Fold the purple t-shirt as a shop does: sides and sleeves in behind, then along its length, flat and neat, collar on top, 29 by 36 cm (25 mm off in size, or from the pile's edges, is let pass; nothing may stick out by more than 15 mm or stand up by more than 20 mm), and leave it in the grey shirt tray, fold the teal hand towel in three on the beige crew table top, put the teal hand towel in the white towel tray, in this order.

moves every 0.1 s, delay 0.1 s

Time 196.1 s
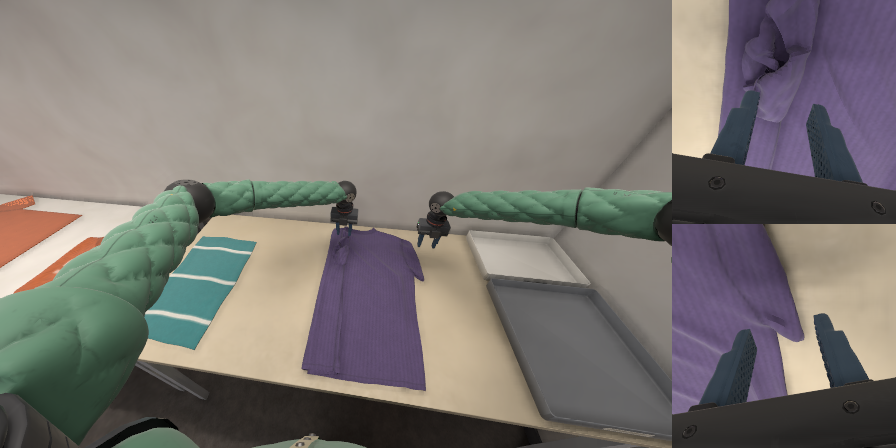C541 R596676412499600500599500486047e658563316 L510677431500600500599500485039e405587366

hold
hold
R498497499
hold
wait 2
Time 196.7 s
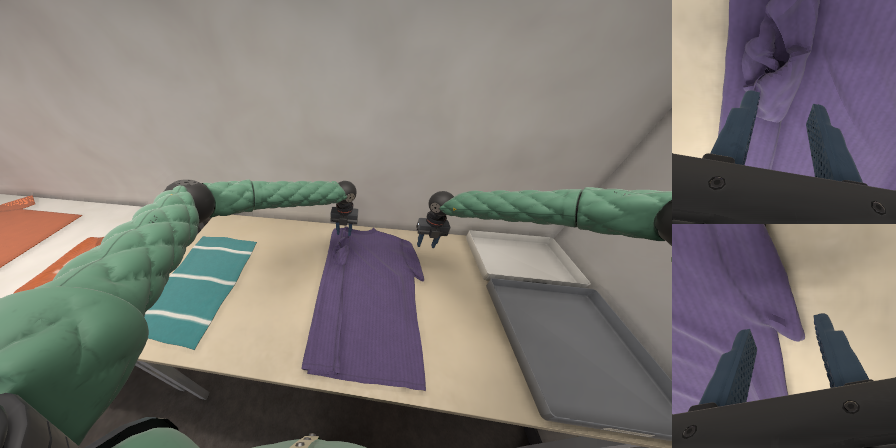C541 R595676412500600500599500486047e658563316 L510676431500600500599500485039e405587366

L496503501500500500505
L493508503500500500503
L488515506
L485520508
L483525509e510515499
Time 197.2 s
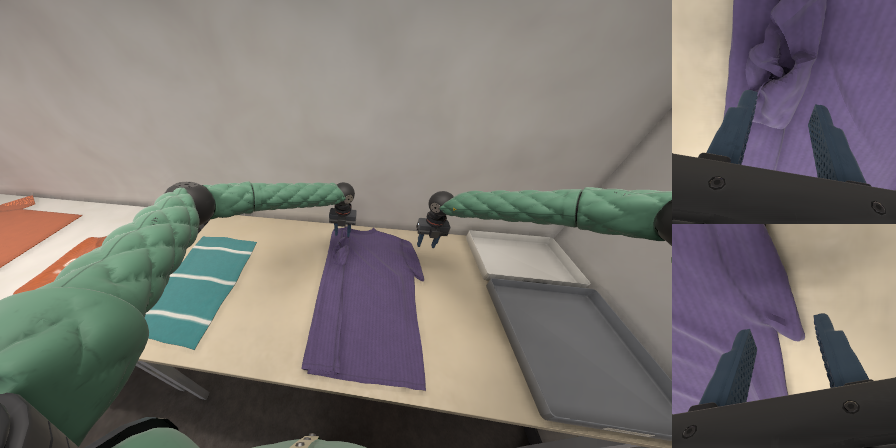C541 R595676412500600500599500486047e658563316 L508680432500600500599500485042e405589365

L484525508
L487523507
L491521504
L495518502501500500505
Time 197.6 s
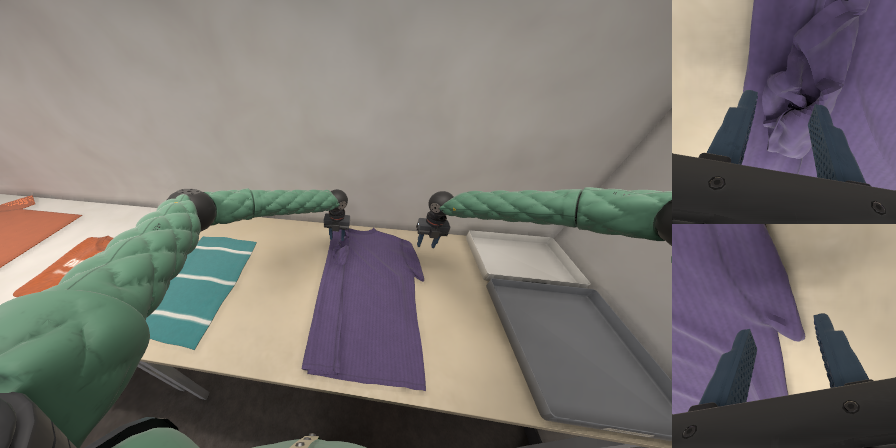C541 R596676412500600500599500486047e658563316 L502691436500600500599500485042e405593364

L497514501
L498514500500500500497
L499513500
L500513499
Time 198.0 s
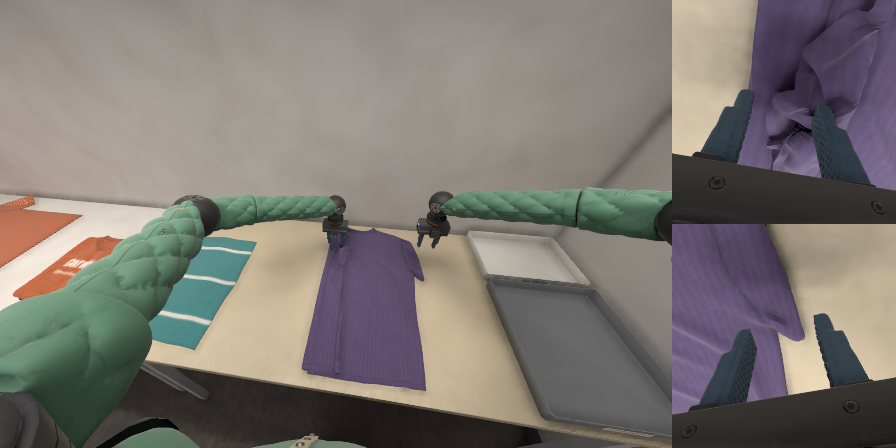C541 R596676412500600500599500486047e658563316 L501698437500600500599500485045e407598363

L499511500e516509501
L499510499
L499507500
L500505499
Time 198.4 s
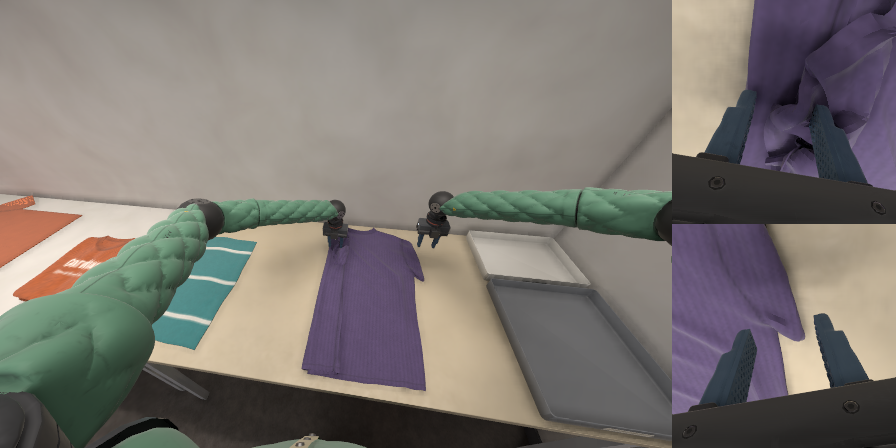C541 R596676412500600500599500486047e658563316 L501704437500600500599500485044e409600363

L499503499
hold
hold
hold
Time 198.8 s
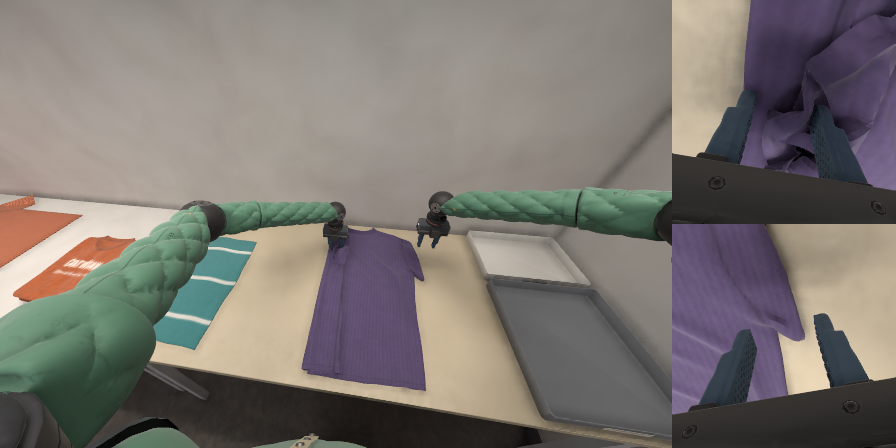C541 R595676412500600500599500486047e658563316 L501706437500600500599500485044e409601363

L499498499500500500490
hold
L500499499
L500499499
L500499499500500500490
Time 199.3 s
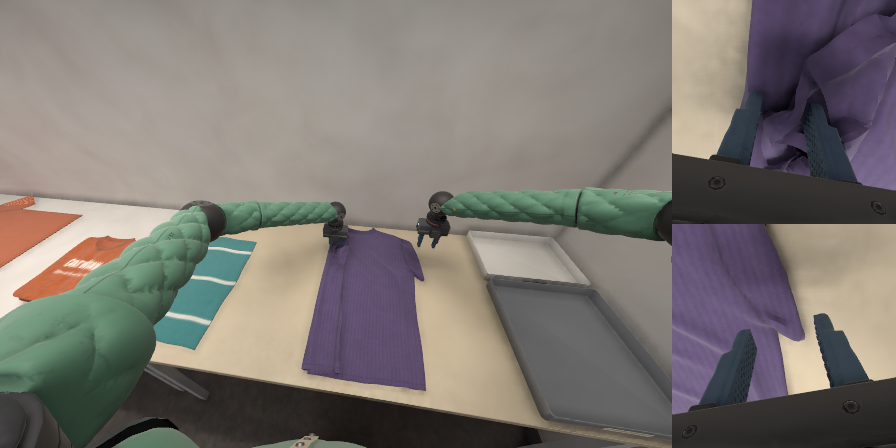C541 R596676412500600500599500486047e658563316 L501706437500600500599500485034e409601363

L499498499501500500490
L500498499
R499498499
hold
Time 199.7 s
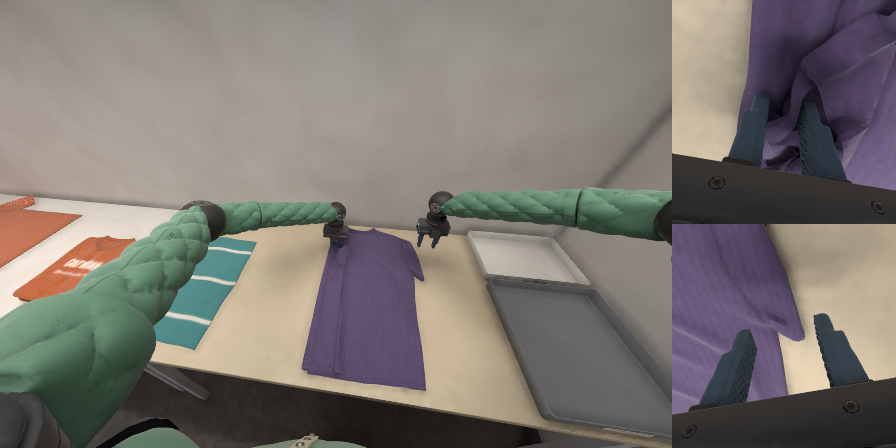C541 R595676412500600500599500486047e658563316 L502706438500600501599500485024e409601363

L499498499500500500490
L499498499500500500490
L499499499500500500503
hold
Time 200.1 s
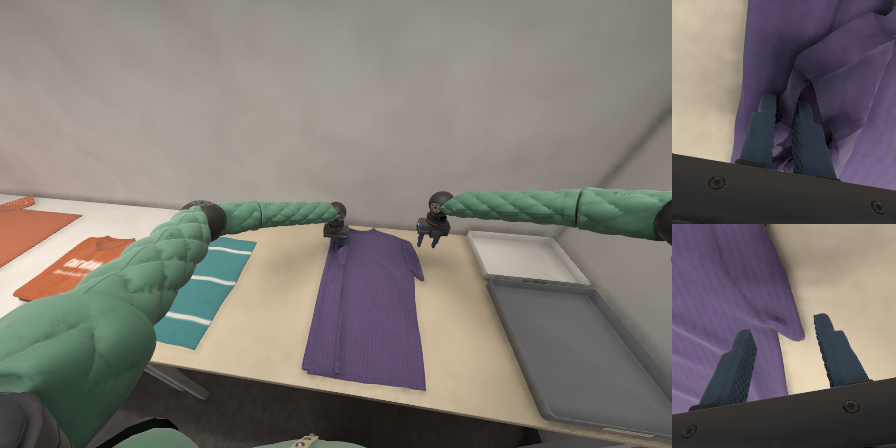C541 R596676412500600500599500486047e658563316 L502705438500600501599500485015e410601363

L500498498500500499491
hold
hold
L499499499
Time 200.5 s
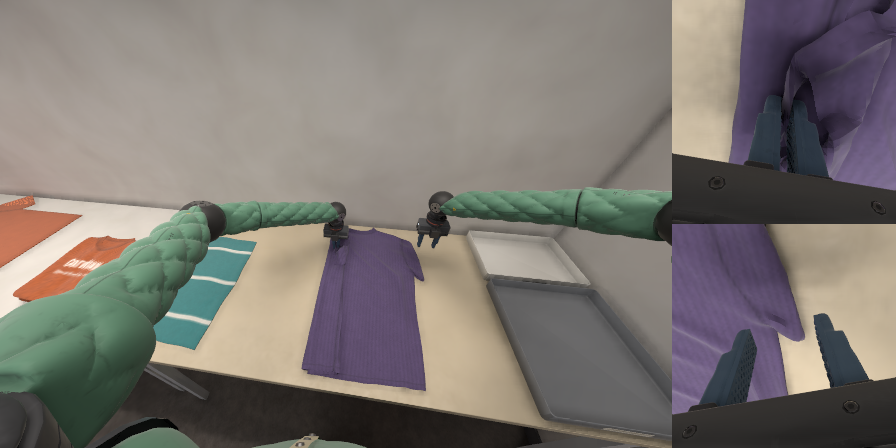C541 R596676412500600500599500486047e658563316 L502705437501600500599500485007e409601363

L499499499500500500495
hold
L500498499
hold
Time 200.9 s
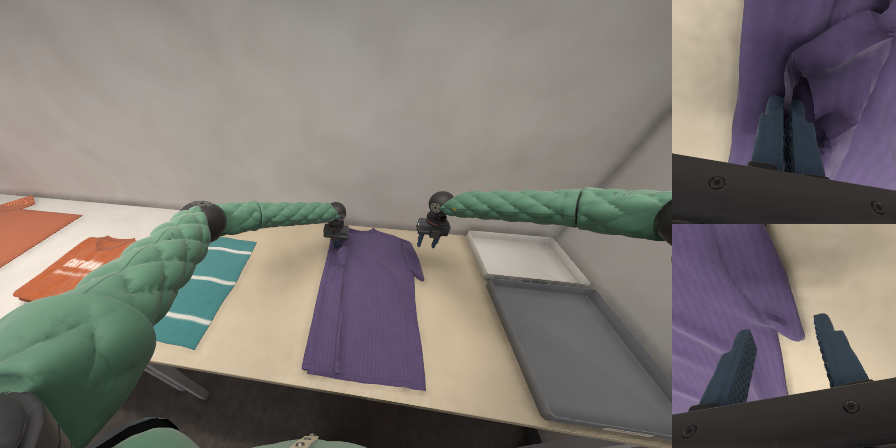C541 R596676412500600500599500486047e658563316 L502706437500600500599500485004e410601363

hold
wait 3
L500496499
L501493499
L503489500
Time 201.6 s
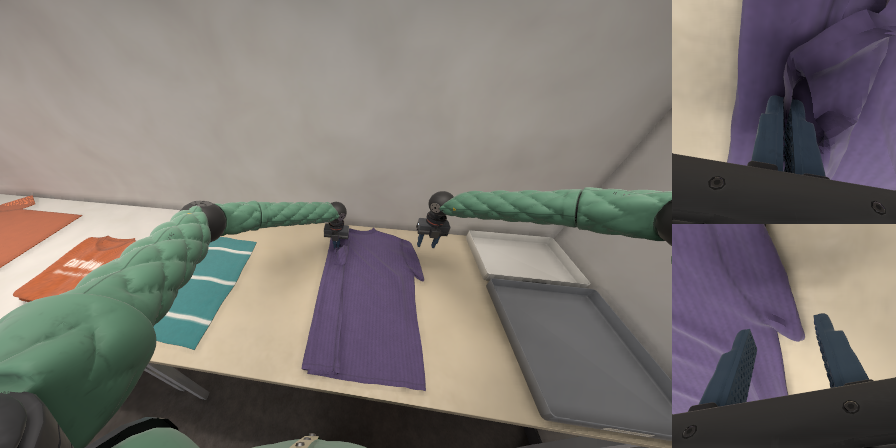C541 R596676412500600500599500486047e658563316 L502705437500600500599500485004e410601363

L503487500
L504486499
L504485499
L505484499
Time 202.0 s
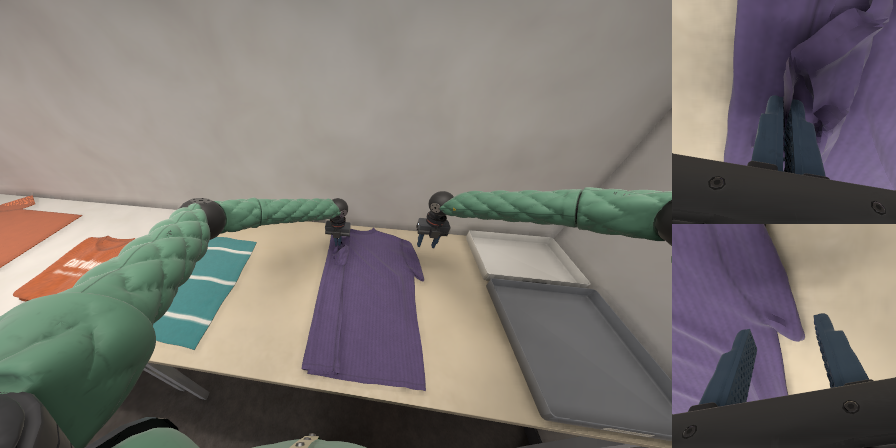C541 R596676412500600500599500486047e658563316 L504700437501600500599500485004e410599363

L505483500e513494505
L505484500e514495505
L505484500
L504486499
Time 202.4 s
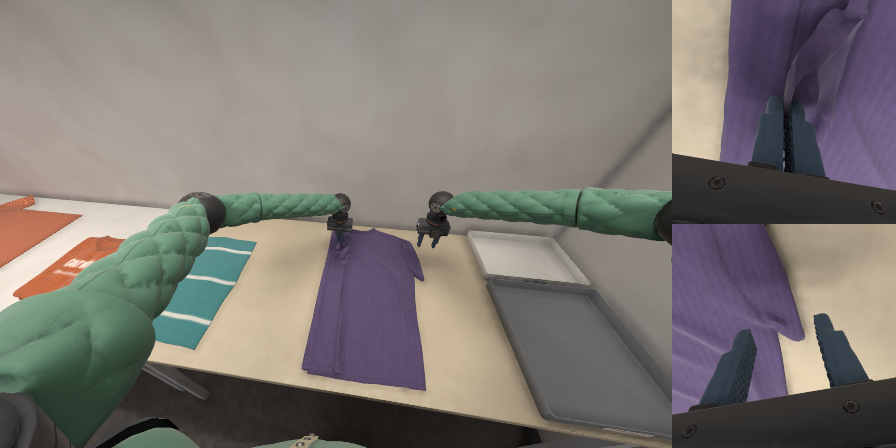C541 R596676412500600500599500486047e658563316 L507694438500600500599500485004e410596365

L503487499
L503488499
R499498499 L502490499
L501494499
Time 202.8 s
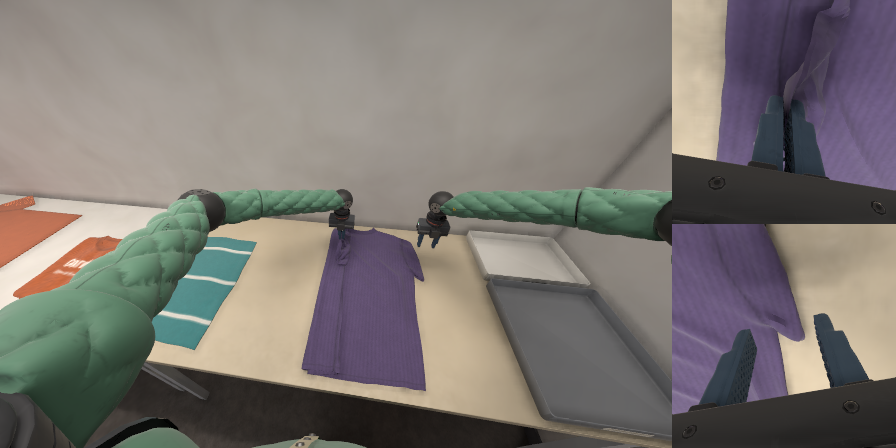C541 R595676412500600500599500486047e658563316 L508690438500600500599500485004e410594365

hold
hold
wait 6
L502499499500500502500
L506499499500500503500
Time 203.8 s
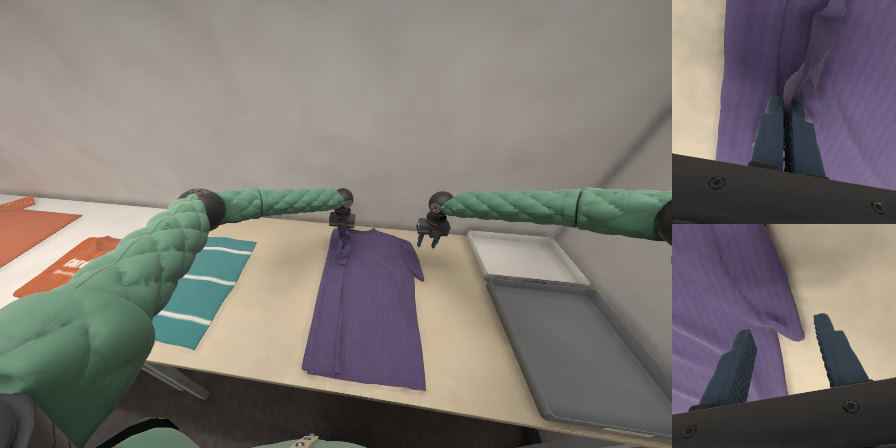C541 R596676412500600500599500486047e658563316 L509689438500600500599500485004e411593365

L510499498501500504500
L511500498501500505500
L513500499501500505500
L515500499501499506500
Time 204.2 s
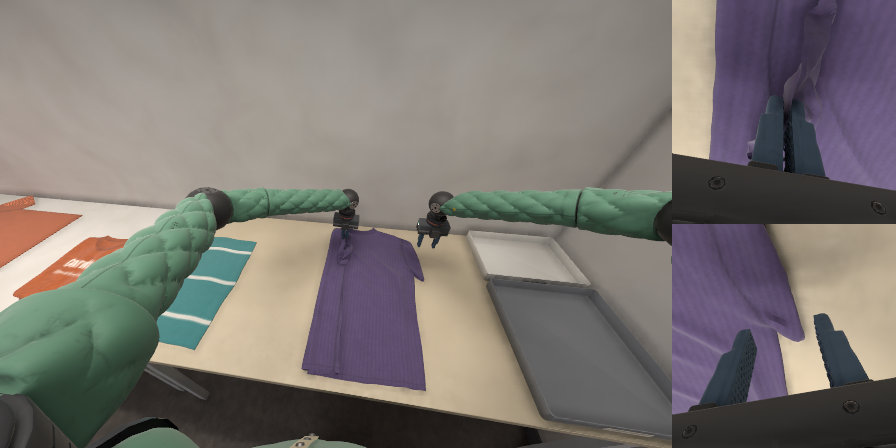C541 R596676412500600500599500486047e658563316 L512690438495600501599505485004e416593367

L515500498501499506500
L516500498501500506500e538501504
L514499499501500506500
L516498499502500506500
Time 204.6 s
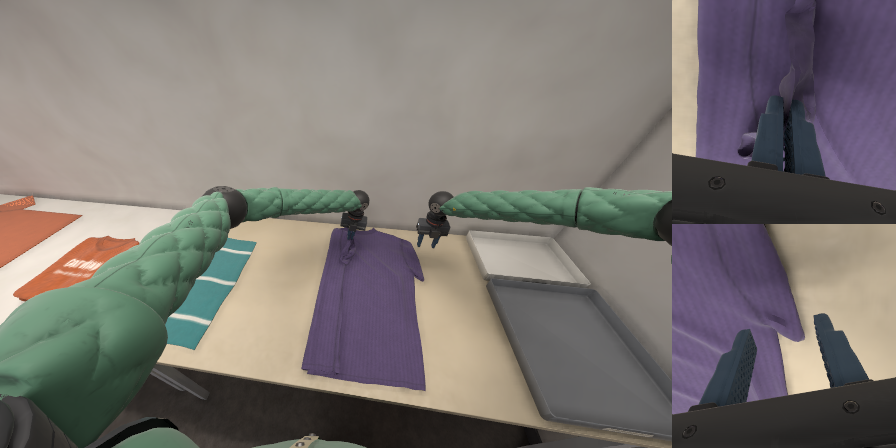C541 R595676412500600500599500486047e657563316 L519691437487599502598513486004e426593368

L514500498501500506500
L512500498501500506500
L510499498501500504500
L507499498501500503500
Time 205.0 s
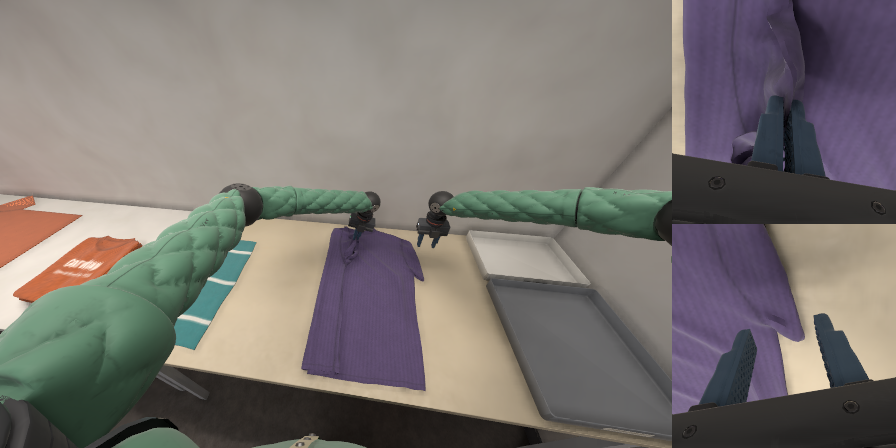C541 R595676412500600500599500486047e657563316 L525691437478598503597522486004e436592369

L504499498
hold
hold
hold
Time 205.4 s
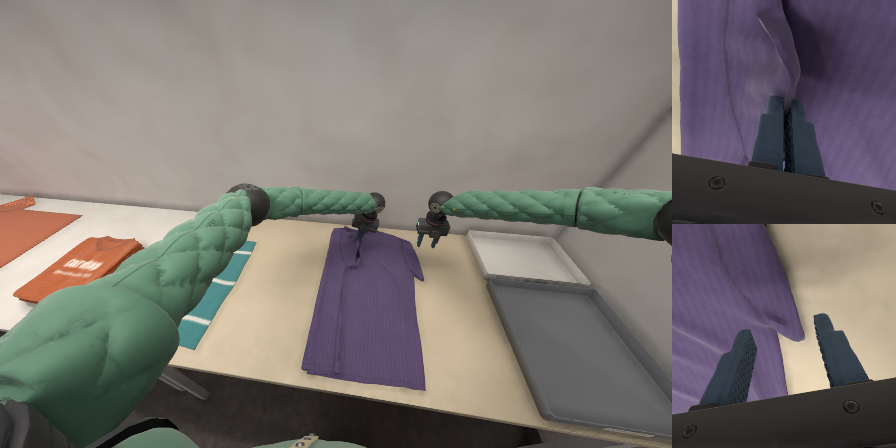C541 R595676412500600500599500486047e657563316 L527691437476597504596524486004e440592369

hold
hold
hold
hold
hold
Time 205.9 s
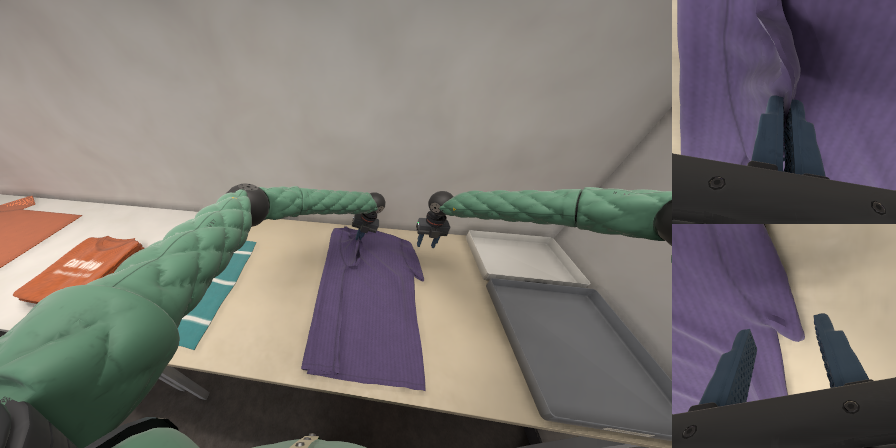C541 R595676412500600500599500486047e657563316 L527691437476597504596524486004e440592369

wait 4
L501501499500500502500
L503503498500500503500
L506506497501500504500
L507507497501500505500
